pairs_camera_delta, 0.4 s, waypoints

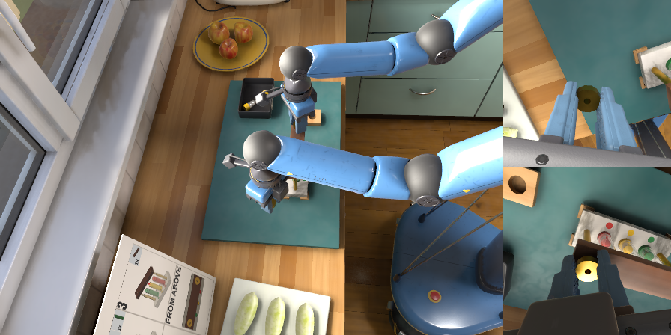R 124 -115 1146, 11 52 85, 39 76 -52, 23. L 46 83 1025, 11 52 85, 61 -71 36, 23. Camera 1066, -11 -52 -85

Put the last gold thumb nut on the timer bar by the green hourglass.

R: position x=+0 y=+1 z=+1 rotation rx=+0.0 ry=-0.2 rz=-0.4 grip=+12 | L: position x=+0 y=+0 z=+0 grip=-23
